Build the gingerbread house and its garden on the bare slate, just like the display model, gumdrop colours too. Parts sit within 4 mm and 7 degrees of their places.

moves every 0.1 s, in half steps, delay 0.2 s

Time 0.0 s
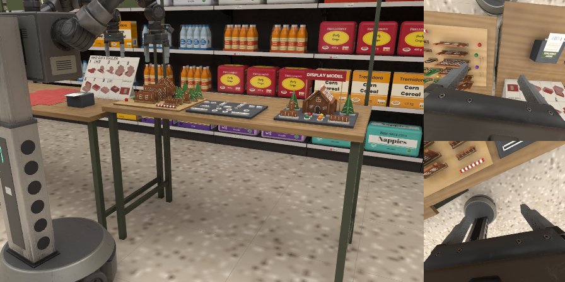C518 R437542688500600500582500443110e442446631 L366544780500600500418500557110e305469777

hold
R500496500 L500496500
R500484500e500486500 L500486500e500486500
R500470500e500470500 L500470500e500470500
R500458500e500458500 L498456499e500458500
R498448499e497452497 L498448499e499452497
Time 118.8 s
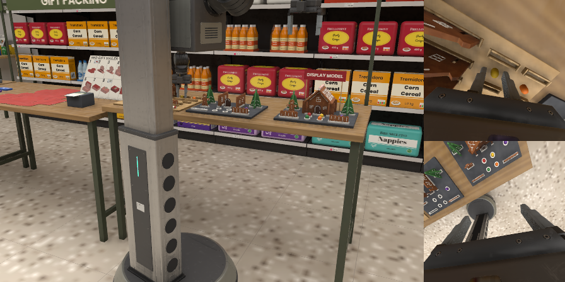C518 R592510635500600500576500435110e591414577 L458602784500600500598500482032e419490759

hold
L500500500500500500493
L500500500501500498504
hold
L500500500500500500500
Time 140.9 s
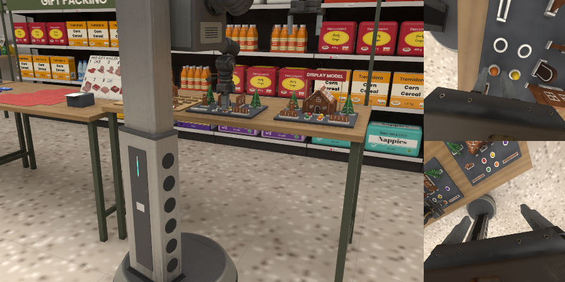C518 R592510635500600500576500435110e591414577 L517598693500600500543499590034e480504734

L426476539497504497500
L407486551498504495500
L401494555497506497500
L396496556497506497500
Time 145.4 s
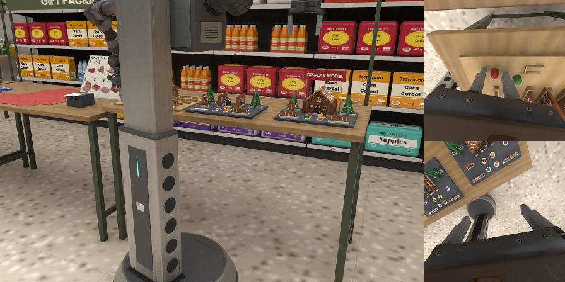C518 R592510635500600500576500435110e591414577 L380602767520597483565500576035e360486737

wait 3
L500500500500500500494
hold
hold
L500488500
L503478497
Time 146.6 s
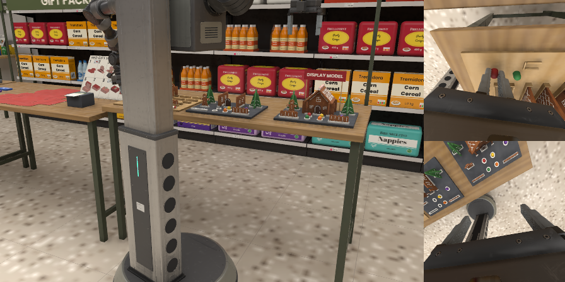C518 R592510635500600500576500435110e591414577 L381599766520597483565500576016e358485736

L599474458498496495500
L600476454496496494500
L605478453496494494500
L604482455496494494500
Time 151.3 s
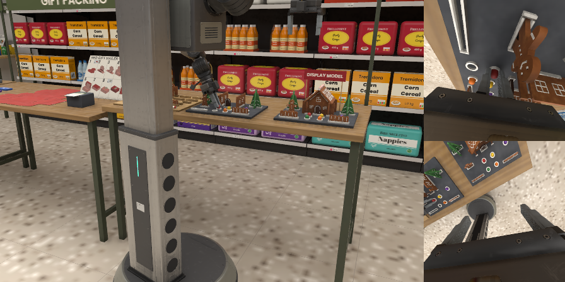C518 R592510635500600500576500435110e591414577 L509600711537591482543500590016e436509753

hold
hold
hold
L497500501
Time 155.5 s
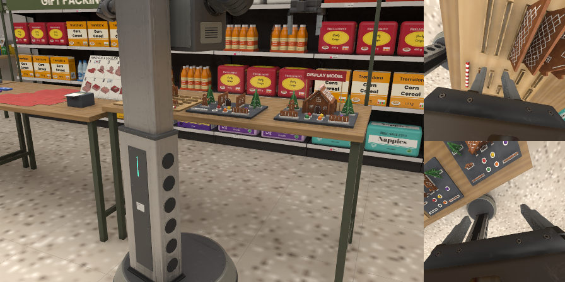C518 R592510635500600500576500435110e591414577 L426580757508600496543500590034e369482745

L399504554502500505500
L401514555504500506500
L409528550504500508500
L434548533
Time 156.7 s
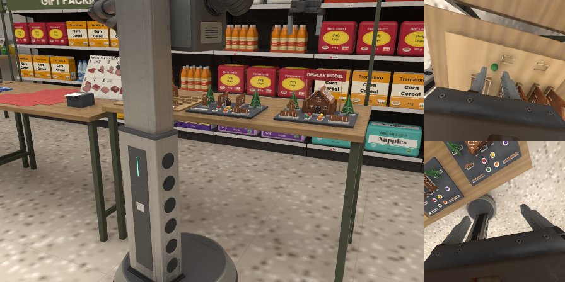C518 R592510635500600500576500435110e591414577 L390594777500600500543500590034e363483740

hold
hold
hold
L503500499
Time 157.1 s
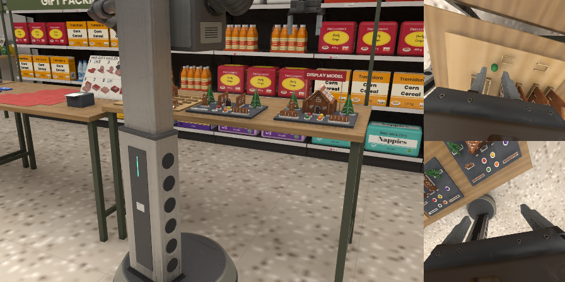C518 R592510635500600500576500435110e591414577 L390594777500600500543500590034e363483740

hold
hold
hold
L498510499
L498520499
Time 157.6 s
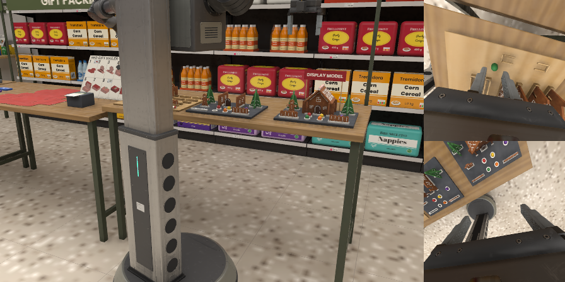C518 R592510635500600500576500435110e591414577 L390594777500600500543500590034e363483740

L499530497
L501532498
L500528500
L502522501
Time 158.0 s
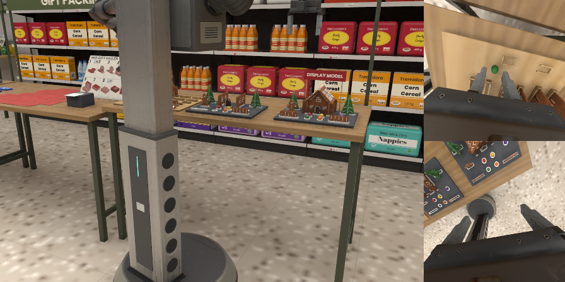C518 R592510635500600500576500435110e591414577 L390598777500600500543500590034e364485741

L502512501
L500504500
hold
L498500499500500500478
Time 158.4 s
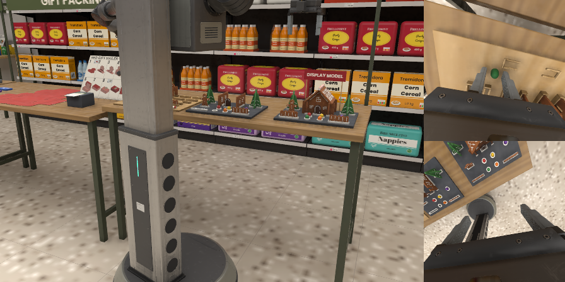C518 R592510635500600500576500435110e591414577 L390602777500600500543500590034e367487743

hold
hold
hold
hold
hold
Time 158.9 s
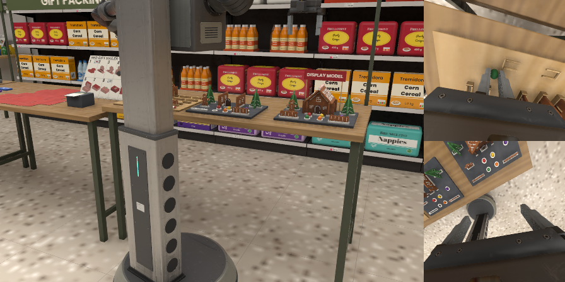C518 R592510635500600500576500435110e591414577 L390602777500600500543500590017e367487743

L501500498500500500494
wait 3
L499484502
L502470501
L514458492501500498500
L531458479499500497500
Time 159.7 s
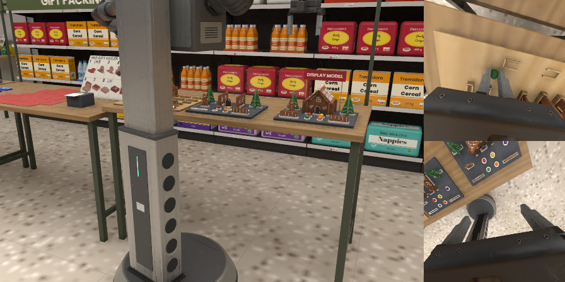C518 R592510635500600500576500435110e591414577 L390602777500600500543500590016e366486742

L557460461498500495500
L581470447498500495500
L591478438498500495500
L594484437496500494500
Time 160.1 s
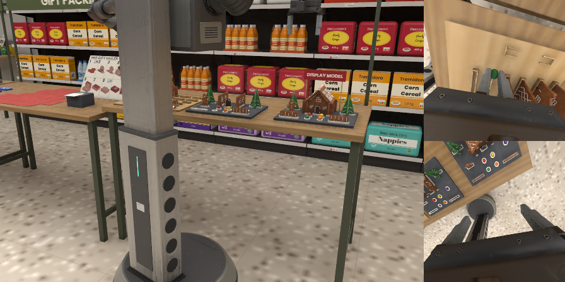C518 R592510635500600500576500435110e591414577 L396593773502600499543500590016e362483740

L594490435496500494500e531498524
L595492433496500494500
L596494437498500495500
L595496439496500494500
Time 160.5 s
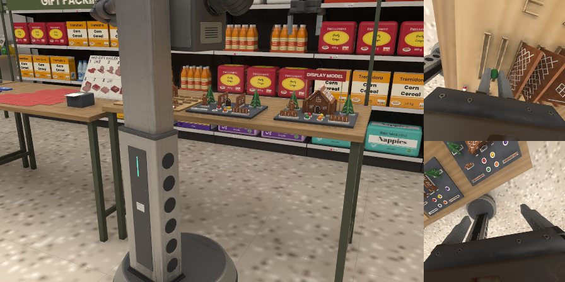C518 R592510635500600500576500435110e591414577 L415590760506600498543500590011e366483743

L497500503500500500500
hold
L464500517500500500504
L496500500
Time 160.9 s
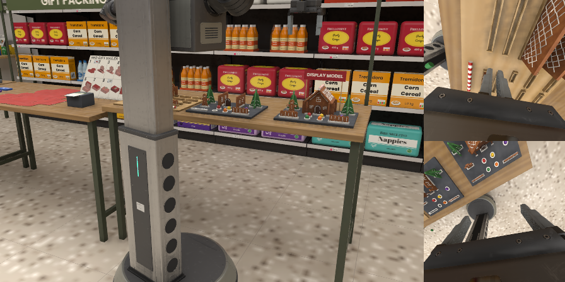C518 R593510635500600500576500435110e591414577 L429589751508600497543500590011e373485747

hold
L504500501501500503497
hold
L500500500500500500500
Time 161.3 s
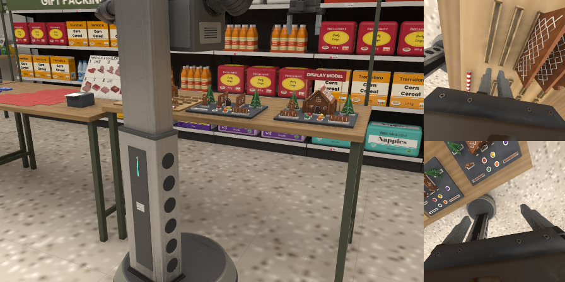C518 R592510635500600500576500435110e591414577 L424589753508600497543500590015e370484745

hold
hold
hold
hold
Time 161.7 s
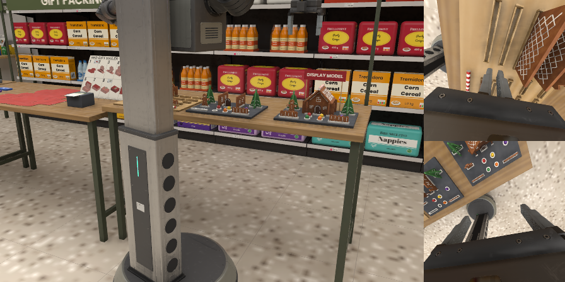C518 R592510635500600500576500435110e591414577 L425589753507600497543500590012e371484746

B497500500
B490500500
B479500500
B467500500
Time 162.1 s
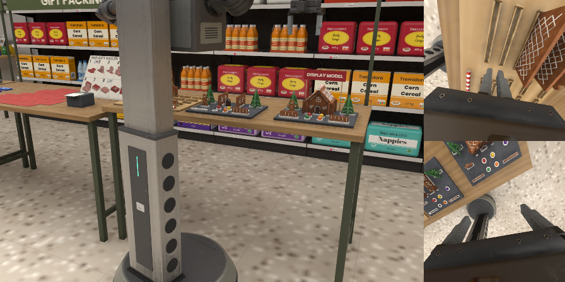C518 R592510635500600500576500435110e591414577 L425589753507600497543500590012e370484745

B456500501
B449500501
B443500501
B437500500
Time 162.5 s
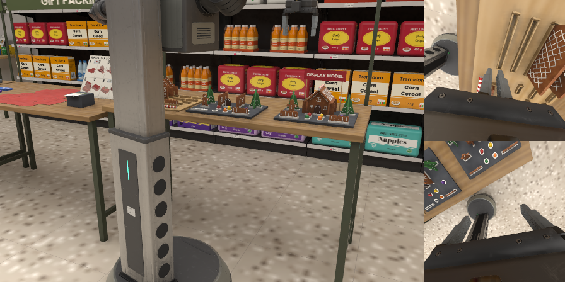C518 R584510625500600500576500435110e582414566 L416589743507600497543500590012e362484735

B435500500
B435500500
B437500501
B440500501
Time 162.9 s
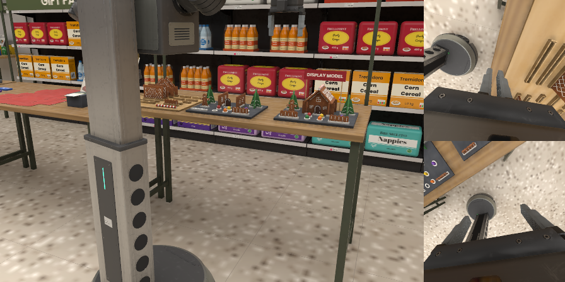C518 R566510604500600500576500435110e565414546 L398589722507600497543500590012e344484714

B447500500
B455500500
B464500500
B475500500
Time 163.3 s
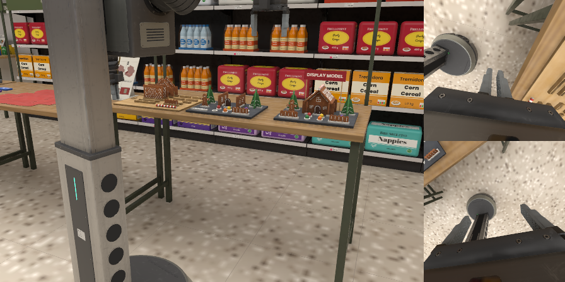C518 R548510583500600500576500435110e548414526 L381589702507600497542499591012e327484694

B486500500
hold
hold
hold
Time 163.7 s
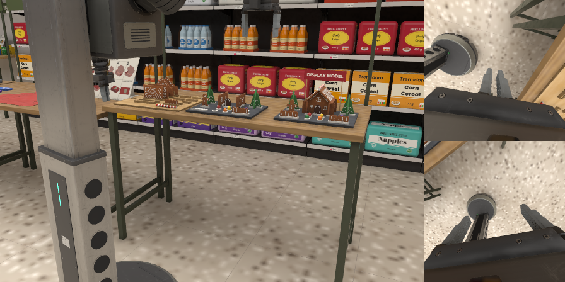C518 R541510574500600500576500435110e540414517 L373589693507600497542499591012e319484685

hold
hold
hold
hold
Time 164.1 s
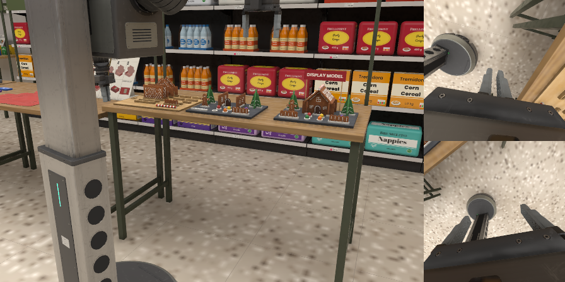C518 R542510576500600500576500435110e540414517 L374589694507600497542500591012e319484685

hold
hold
R500504500 L500502500
R499508497e500508500 L498508499e500508500
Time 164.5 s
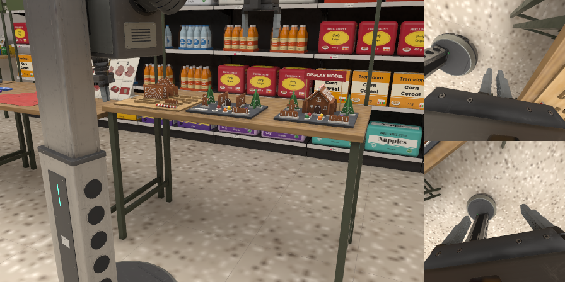C518 R541510575500600500576500435110e540414517 L373589693507600497542500591012e319484685

R499516497e500518500 L499516497e500518500
R500522500e498524499 L500524500e500526500
R501528503e498530499 L502530501e500530500
R502536501e500536500 L500536500e500536500
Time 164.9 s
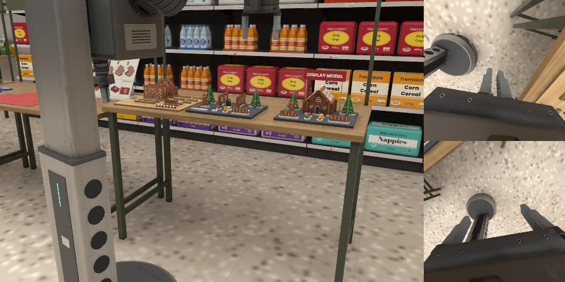C518 R541512575500600500576500435110e540416517 L373591693507600497542500591012e319486685

R500544500e502542501 L500542500e500542500
R499550497e504546501 L500548500e502546501
R498552499e503548503 L500552500e504546501
R500548500e502546501 L500548500e502544501
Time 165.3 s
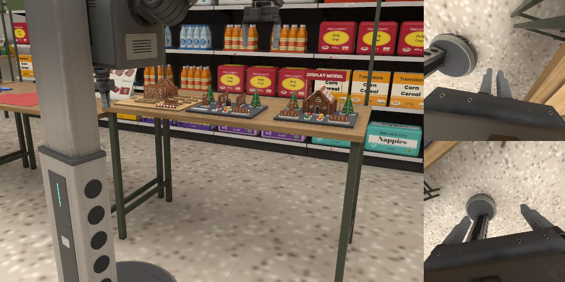C518 R541519575500600500576500435110e540423518 L373598693507600497542500591012e320493685

R500546500e500544500 L500544500e500544500
R500542500e500544500 L500542500e498544499
R500542500e500544500 L500542500e500544500
R500542500e500542500 L500542500e500542500
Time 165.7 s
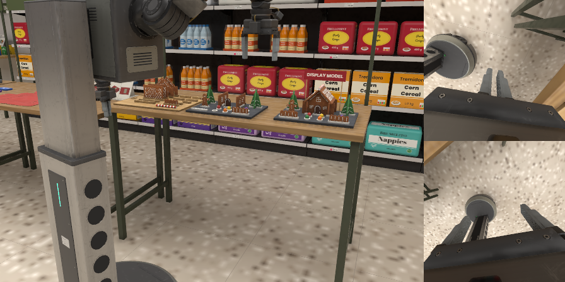C518 R541530575500600500576500435110e541433518 L373609693507600497542500591012e320503686

R500544500e500542500 L501544498e500544500
R500542500e500542500 L501542498e500542500
R500542500e500542500 L500542500e500542500
R501542498e500542500 L500542500e500542500
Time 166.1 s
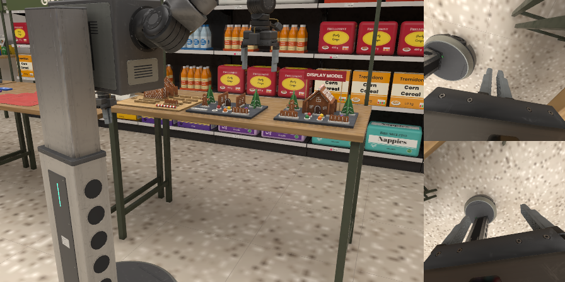C518 R541539575500600500576500435110e541442518 L373618693507600497542500591012e320512686

R501540498e500542500 L500540500e500542500
R500540500e500542500 L500540500e500542500
R500540500e498542499 L500540500e500542500
R500544500e500544500 L500544500e500544500
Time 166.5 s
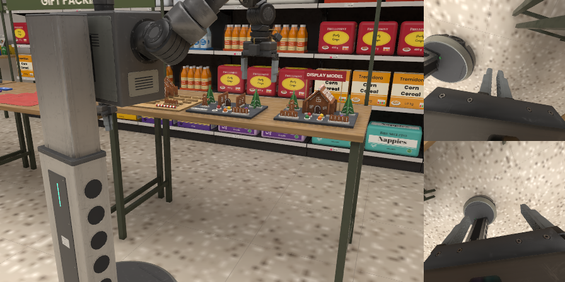C518 R541547575500600500576500435110e541450518 L373626693507600497542500591012e320521686

R500544500e500544500 L500544500e500544500
R500542500e500542500 L500542500e500542500
R500540500e500542500 L500540500e500542500
R500540500e500542500 L500540500e500542500
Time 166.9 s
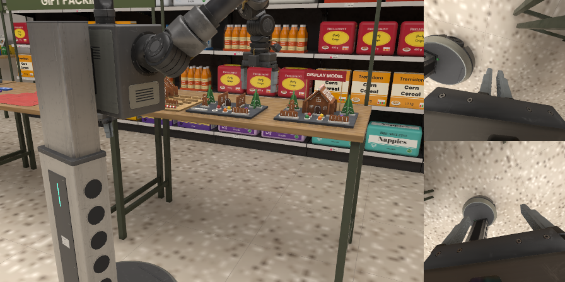C518 R541556575500600500576500435110e541459518 L373635693507600497542500591012e320530686

R500544500e500544500 L500544500e500544500
R500544500e500544500 L500544500e500544500
R500544500e500544500 L500544500e500544500
R500542500e498542499 L500542500e500542500
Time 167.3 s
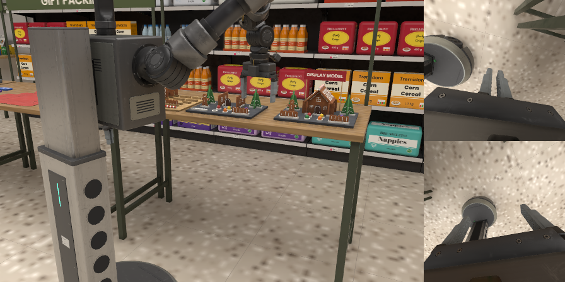C518 R541565575500600500576500435110e541468518 L373644693507600497542500591012e320538686

R499544497e500544500 L500544500e500544500
R500540500e500542500 L500540500e498542499
R500542500e500542500 L498542499e500542500
R500544500e500544500 L500542500e500544500
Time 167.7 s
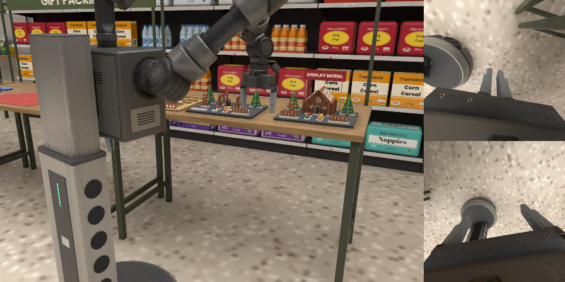C518 R541574575500600500576500435110e541477518 L373653693507600497542500591012e320548686

R500546500e500544500 L501544498e500544500
R500544500e500544500 L501544498e500544500
R500544500e500544500 L500544500e500544500
R500542500e501544498 L500542500e500544500
